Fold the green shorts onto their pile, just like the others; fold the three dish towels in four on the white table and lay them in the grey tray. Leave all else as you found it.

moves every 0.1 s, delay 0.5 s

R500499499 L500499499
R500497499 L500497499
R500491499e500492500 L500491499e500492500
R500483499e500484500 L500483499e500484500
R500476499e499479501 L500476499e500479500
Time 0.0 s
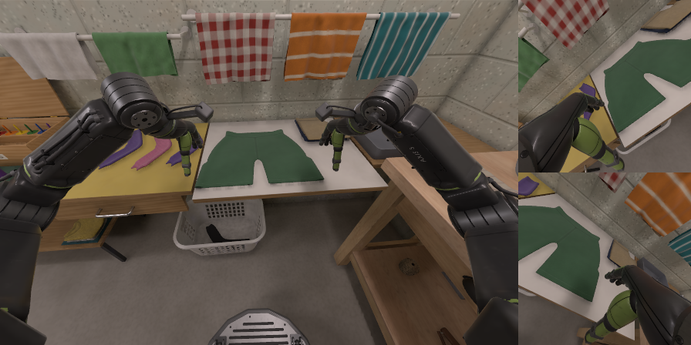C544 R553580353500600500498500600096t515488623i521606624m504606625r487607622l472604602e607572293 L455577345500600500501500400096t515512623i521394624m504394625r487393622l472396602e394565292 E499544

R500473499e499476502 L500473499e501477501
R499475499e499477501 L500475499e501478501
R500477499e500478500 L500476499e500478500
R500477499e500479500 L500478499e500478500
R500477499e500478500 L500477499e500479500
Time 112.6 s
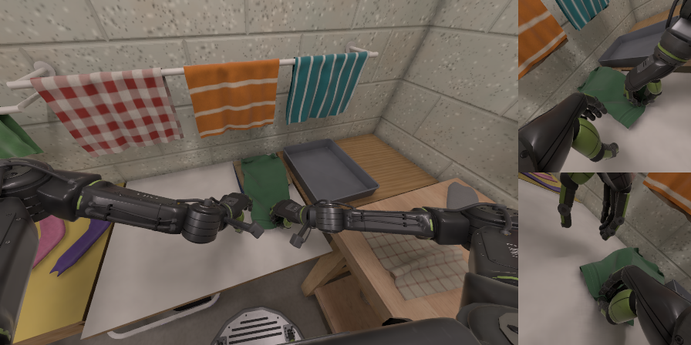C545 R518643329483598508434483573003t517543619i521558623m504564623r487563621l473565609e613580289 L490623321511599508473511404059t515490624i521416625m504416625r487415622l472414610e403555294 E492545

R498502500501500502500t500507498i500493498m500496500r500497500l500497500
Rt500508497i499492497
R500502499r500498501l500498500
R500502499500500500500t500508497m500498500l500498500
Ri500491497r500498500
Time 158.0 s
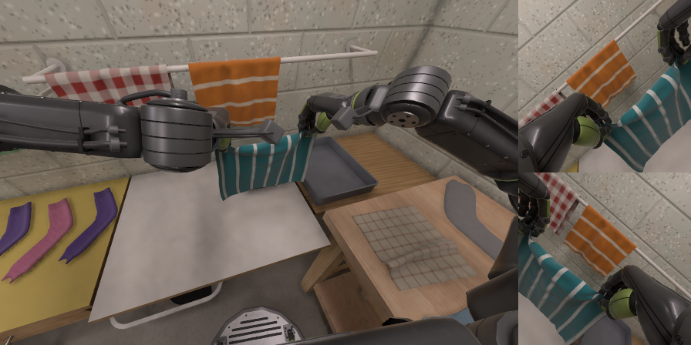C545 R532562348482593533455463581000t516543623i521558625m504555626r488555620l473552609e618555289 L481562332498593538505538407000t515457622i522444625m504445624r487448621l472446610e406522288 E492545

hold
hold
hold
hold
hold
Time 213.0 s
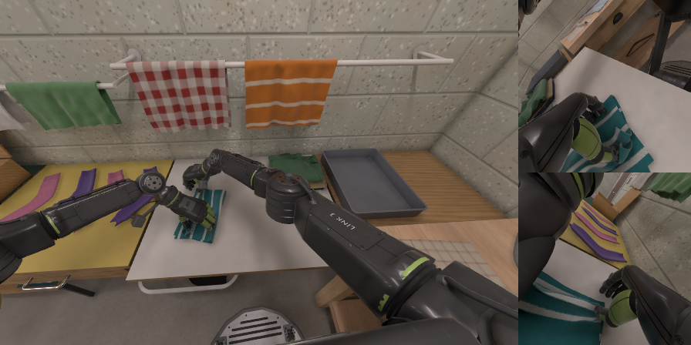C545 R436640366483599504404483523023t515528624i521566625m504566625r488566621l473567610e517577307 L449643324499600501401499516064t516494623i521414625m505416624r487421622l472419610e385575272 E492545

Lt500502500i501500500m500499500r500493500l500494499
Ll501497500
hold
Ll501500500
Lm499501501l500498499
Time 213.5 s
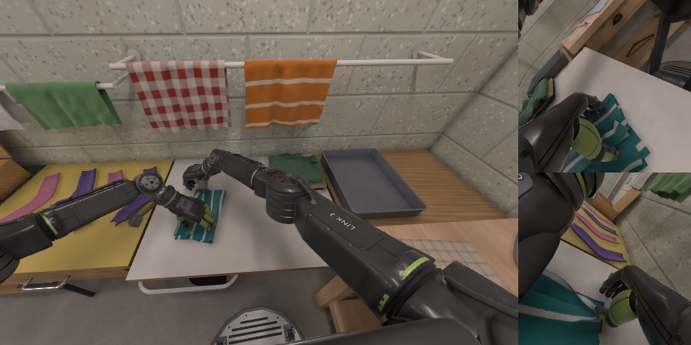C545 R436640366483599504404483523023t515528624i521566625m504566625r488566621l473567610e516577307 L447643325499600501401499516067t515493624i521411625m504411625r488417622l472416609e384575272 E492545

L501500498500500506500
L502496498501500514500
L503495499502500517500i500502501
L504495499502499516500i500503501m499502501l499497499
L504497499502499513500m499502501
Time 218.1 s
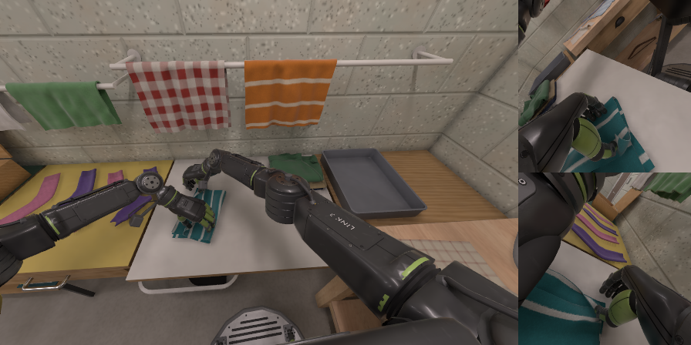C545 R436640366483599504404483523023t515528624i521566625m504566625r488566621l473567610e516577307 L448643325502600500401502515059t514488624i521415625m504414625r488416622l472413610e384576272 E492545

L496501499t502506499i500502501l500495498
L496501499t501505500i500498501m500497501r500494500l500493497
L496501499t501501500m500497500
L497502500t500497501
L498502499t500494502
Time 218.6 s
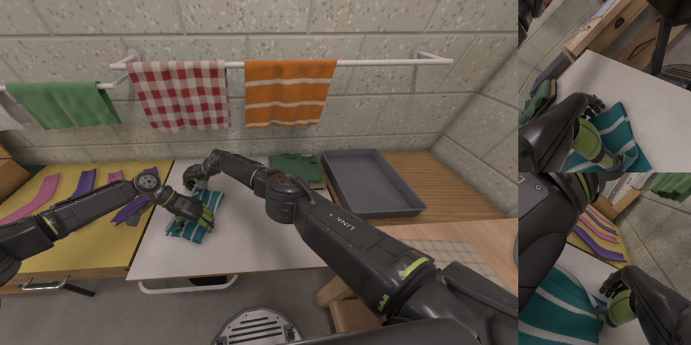C545 R436640366483599504404483523023t515528624i521566625m504566625r488566621l473567610e516577307 L446643325503600499401503516092t515509622i521401624m504403624r488408622l472408608e384576271 E492545

Lt500493502
Lt500491502
Lt500490501
Lt500490502
Lt500491502
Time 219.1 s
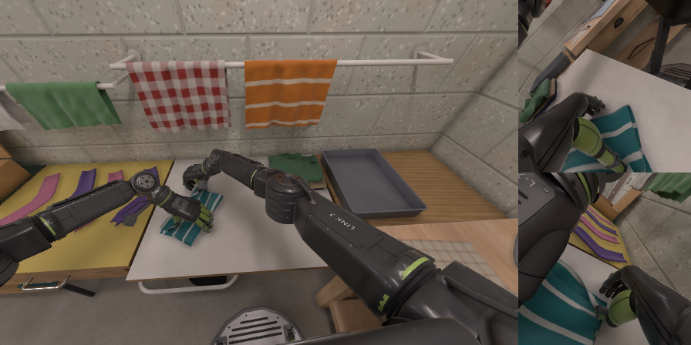C545 R436640366483599504404483523023t515528624i521566625m504566625r488566621l473567610e516577307 L444644325503600499401503515096t516515622i521400625m504401625r488401622l472401605e384576270 E492545

L502502498t500492502
Rt500502500i500498500m500499500r500495500l500496500 Lt500490502
R500497498500501501500t500506499l500495500 L499501499
R497496498500501502500t500505500i500495500m500496500 L496500500t499489502
R497495498500501502500m500496500 L495498500
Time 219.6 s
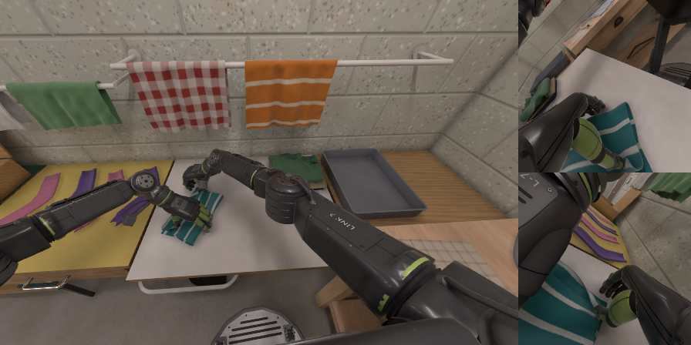C545 R436640366483599504404483523023t515528624i521566625m504566625r488566621l473567610e516577307 L443643326502600499401502515094t516510623i521401625m504401625r488401622l472400605e384576270 E492545

R497494498500502501500t500502500i500498500m500499500r500497500l500498500 L494497499t499491501i500501500m500501500r500501500l500501500
R499491499501503500500t501509497i500495498m500498499r500496500l500496500 L493494499500499499500t499493501
R499488497501504500500t500499500i501500500m500501500r500499500l500500499 L492491499500498500500t500497500i500502500r500504500l500503502
R500486496500506500500i500501501m500500501r500502500l500502500 L491488500501497501500t500495500i500504500m500503500r500506500l500504502
R501486495500507501500t499494502i500504501m500501501r500504500l500504500 L490486500501496501500t501489500i500507501m500505500l500504502
R501488495500508501500t500496501r500504500l500504500 L489486499500495501500t501482499i500510501m500508500r500504500l500504502
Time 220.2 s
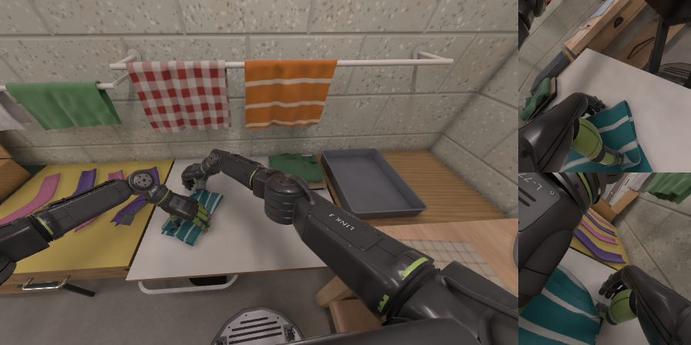C545 R434639366481598504405481524014t515533624i521561625m504562625r488561621l473563610e516577307 L442643326502600499401502515088t515503624i521401625m504401625r488401622l472400605e383576270 E492545

R502490495499509500500t500497500i500503500m500502500r500504500l500504500 L489486499500494501500t501483499i500510501m500508500r500505500l500504502
R503492495499509500500e506490506 L489486499500495501500t500511499i500500499m500502500r500501500l500501500
R501501499500497500500e495506496 L504503499500502500500t499517500
hold
R501502499500497501500 Ll501501501
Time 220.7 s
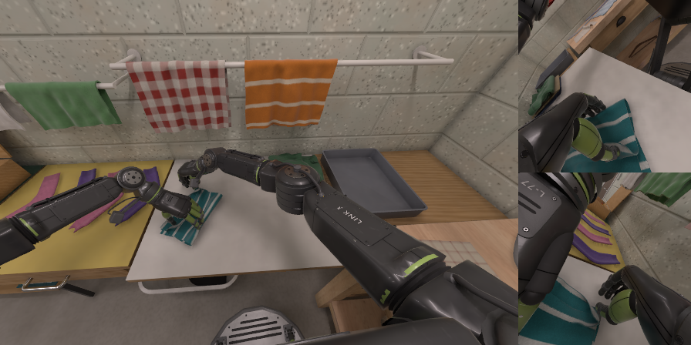C545 R433634365482598507408481533014t515533624i521561626m504562626r488561621l473563609e523574312 L437638326502600500401502511073t515493625i521406626m504404625r488406622l472405607e381574267 E492545

hold
hold
R503496498500502499500t500499500i500501500m500501500r500501500l500501500 L506494498500501498500t500495500i500505500m500505500r500504500l500506501
R506494498500504498500t500498500i500502500m500502500r500502500l500502500 L509491498500503496500t500489500i500511500m500511500r500510500l499506501
R508493497499505498500e509494503 L510491498500504496500t500488500i500512500m500512500r500511500l499506500
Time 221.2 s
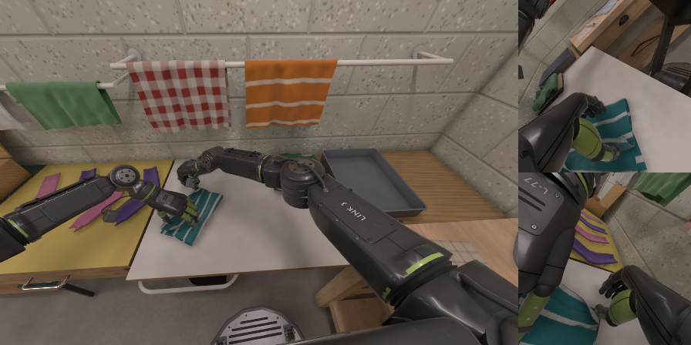C545 R433633365482598507409481537019t515530624i521564626m504564626r488565621l473567609e525572313 L435637326501600500400501509072t515496624i521409625m504409625r488408622l472407608e380573266 E492545

R510493497499505499500t500497501i500502500m500502500r500502500l500502500 L510493498499504496500t500497500i500501500m500501500r500506500
R510493497499505499500t500498500 L508495497499504496500t501491499i500504500m500502500r500506500l500506500
R511492498499505498500t500497500i500503500m500502500r500503500l500503500e509494504 L506498495499504496500t500492500i500505500m500505500r500505500l500506500
R512492496499505498500i500502500r500502500e511497504 L503501493500504497500t500496500i500505500m500511500r500505500l500506500
R515493496499505498500t500497500i500503500m500503500r500503500l500503500e515500504 L502504491500505496500t500497500i500505500m500509500r500506500l500505500
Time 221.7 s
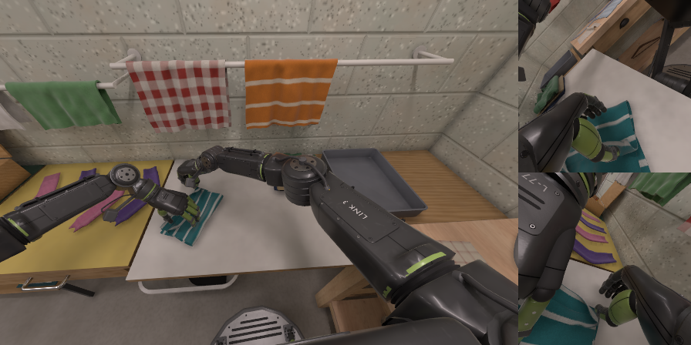C545 R434632365483598508410482539021t515529624i521565626m504565626r488566621l473567609e526570314 L437635326504600500401504511064t515493624i521414625m504414625r488413622l473414609e380573266 E492545

R517492497499505498500e516500504 L502507489499505496500t500497500i500505500m500505500r500506500l500505500
R519492497499506498500t500497500i500502500m500503500r500502500l500502500e517501504 L502509488499504497500i500505500m500503500r500505500l500505500
R517492498499506498500t500498500 L501508490499503498500t500497500i500505500m500502500l500503500
R515494498498505498500t500498500i500502500m500502500r500502500l500502500 L501506493500503498500i500502500m500501500
R512496498499504498500 L499503496t500491498i500505499m500503499
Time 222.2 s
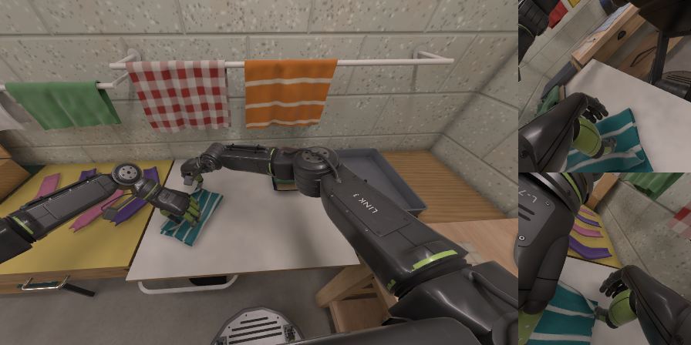C545 R439629364487599507413485548028t515525624i521568626m504568626r488569621l473571609e533566317 L440634324511599498402511518042t515481624i521423625m504424625r488423622l472422609e381574266 E492545

R510496498499503499500t500498500i500502500m500502500r500502500l500502500 L496500499t500498500i500502500m500501500
R508497498499503499500 L492499502t500493499i500505499m500502500
R508497498499503499500t500498500i500502500r500501500l499502500 L489499503t500503501i500498500m500499501
R506497498499503499500i500501500r500501500 L486499504
R506498498499503499500i500501500m500501500r500501500 L485499505
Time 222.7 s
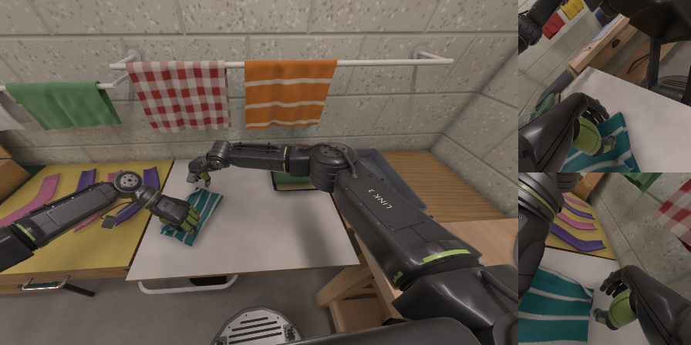C545 R447625363491599506418489557034t515522624i521571626m504572626r488572621l473574609e541565319 L440638319517599496405517525032t515477624i521430625m504430625r488430622l472428609e380577265 E492545

R506498498 L485499505
R506498499500502499500t501499500i500501500r500501500l500501500 L487499505
R505497499500503499500 L488499504
R504498499t500499500m500501500r500501500 L488499504
R504498499499502500500 L488499505
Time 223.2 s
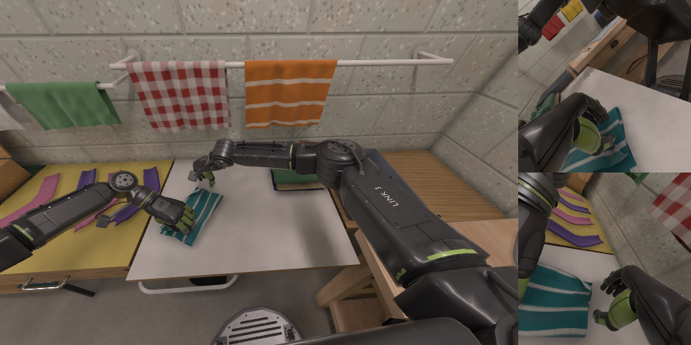C545 R451624363494600505422492562039t514520624i521574626m504573626r488574622l472576609e544564320 L435639320517598496405518525028t515474624i521432625m504431625r488430622l472428609e380577264 E492545

R504498498 L489499505
R504498498500502499500 L489499505
R504498499500502499500t500499500 L489499504
R503498499 L489499502
R503498499500501500500 L489498501t500501500e501496504
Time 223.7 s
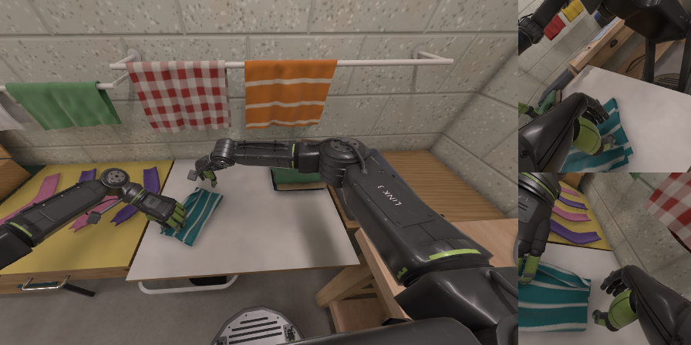C545 R453624362495600505424493565040t515519624i521575626m504574626r488575622l472577609e546563320 L428639323517598496405518525030t515475624i521431625m504431626r488430622l472428609e381577265 E492545

R504499498500502500500 L489495500500499501500
R504499499 L489491499500497502500t500501500i500499500m500499500r500499500l500499500
R504499499500501500500 L489486499500496503500t500501500
R503499499500502500500 L490481499501495503500t500502500i500498500m500498500r500498500l500498500
R503499499 L491477499501493504500
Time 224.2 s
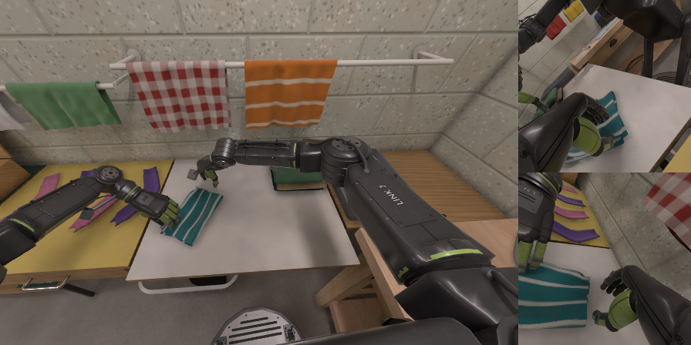C545 R455624362496600504426495567042t515518624i521575626m504575626r488576622l472577609e547562320 L421639326517598496405518525030t515475624i521431625m504431626r488430622l472428609e382577266 E492545

R503499498500501500500 L491477499501493504500
R502499499500501500500 L495485499500495502500
L499493499
R501499499 L501498499
hold
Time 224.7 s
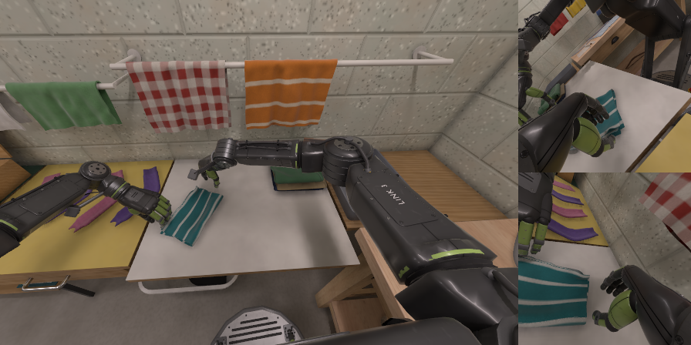C545 R456624362497600504428495570042t515518624i521575626m504575626r488576622l472577609e548562320 L414634326514599497403514520032t515477624i521430625m504430626r488429622l472427609e379573264 E492545

L500498498
R501499499500503500500 L495495497500498501500
R500499499499506500500i500501500r500501500l500501500 L490490496500495501500t500501500i500499500m500499499l500499500
R498501498499508500500 L486487495500493500500
R498502498499510499500 L484486494501491500500m500498500r500499500l500498500
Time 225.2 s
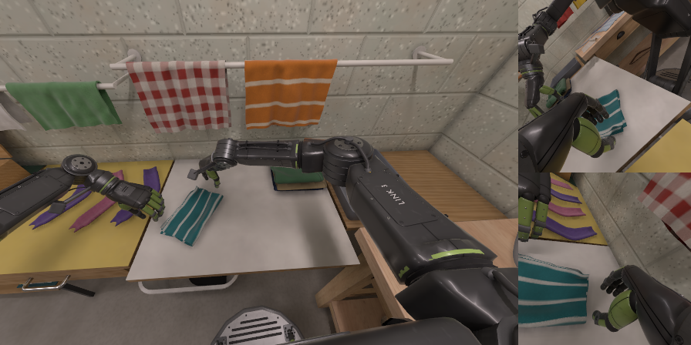C545 R457624362497600504429495571042t515518624i521575626m504575626r488576622l472577609e548562320 L411628326511599498401511513034t515478624i521429625m504429626r488428622l472426609e377570261 E492545

R497502498499511499500e487499498 L483485494500490500500t500501500i500499500
R497502498499512499500t500499500m500501500 L483484493500489500500t500502500r500498500
R497503499499513499500 L483482493500489500500
R498504498499513499500i500501500l500501500 L483481493500488501500i500499500m500499500l500499500
R497504498499514500500 L484481493500487501500
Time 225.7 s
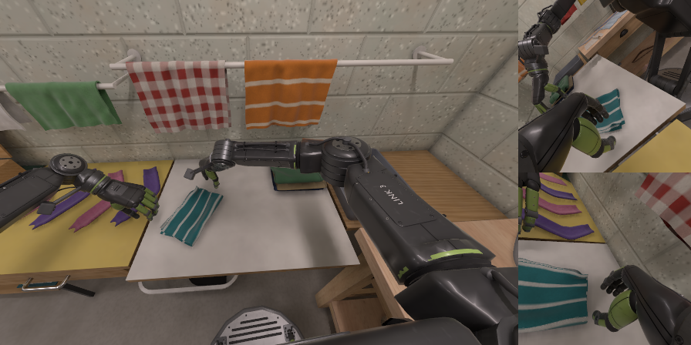C545 R456624362497600503435496576042t515518624i521575626m504575626r488576622l472578609e546563320 L407625325510599499401510507036t515478624i521428625m504428625r488428622l472426609e375568257 E492545

R497505498499515500500r500501500e484515494 L485481493501486500500t500501500i500498500m500498500r500499499l500498500
R496505498499515500500e481518493 L487480493501486499500m500499500
R496506498499515500500e480517492 L488480493500485499500t500502500m500499500r500498500
R496506498499515500500e480513491 L489480493500485499500i500499500m500499500
R496507498499515500500t500499500m500501499e478508491 L489481494501485499500i500499500l501499500
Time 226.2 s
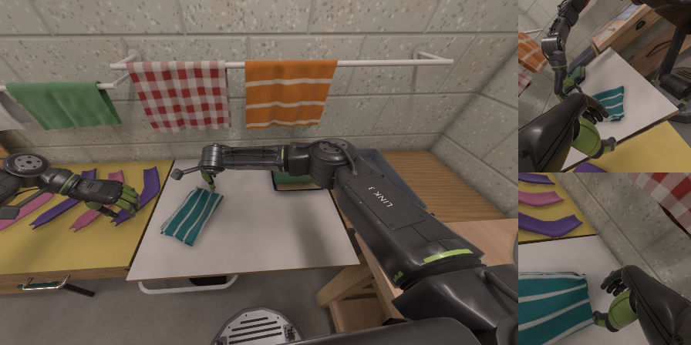C545 R454626362500600501454499589043t515518624i521576626m504576626r488576622l472578609e540563319 L397616322510600501401510487039t515480624i521427625m504427625r488426622l472424609e371564248 E492545

R496507499499515500500 L490481494502485499500m500499500r500499500
R496508498499515500500 L492482494502485498500t501501500i500499500m500499500r500499500l500499500
R496507498499514500500 L493482494501486498500l500499500
R497506498500513500500l500501500 L494483494501486498500t500502500i500499500m500499500r500499500
R497506499500512500500 L496485495501487498500t500501500l500499500
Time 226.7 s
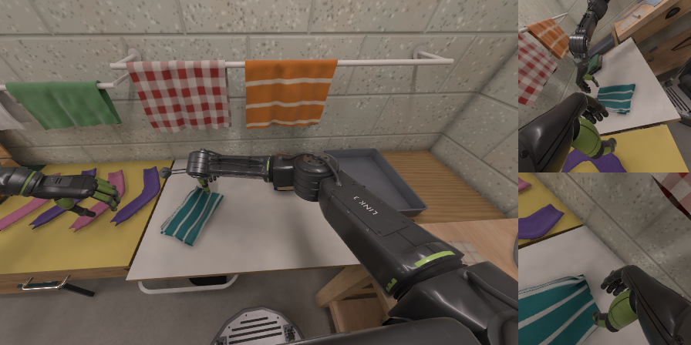C545 R452630361500600499480501598044t515517624i521576626m504576626r488577622l472579609e531570316 L390606319510599504409511461042t515482624i521425625m504425625r488424622l472422609e368559236 E492545

R498505498499511500500 L497487496501489499500
R499502499 L499492497501494499500
R501500499500502500500 L500496498
hold
hold
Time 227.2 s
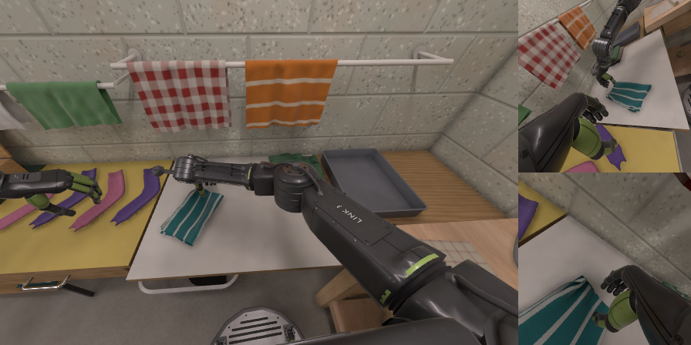C545 R449634361499600497507503600045t515517624i521576626m504577625r488577622l472579609e520573311 L385597317512599510423515438045t515483624i521423625m504423625r488423622l473421609e367555225 E492545

hold
hold
R501501499
R501505500
R501508500
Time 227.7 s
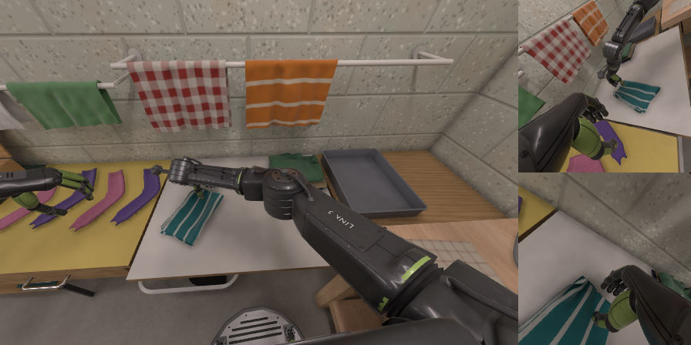C545 R448636361499600496517504598045t515517624i521576626m504577625r488577622l472580609e515573308 L383594316512599512430517430046t515483624i521423625m504423625r488422622l472420609e368554221 E492545

R501508501501500499500
R501507500
R501506500
R502504500
hold
hold
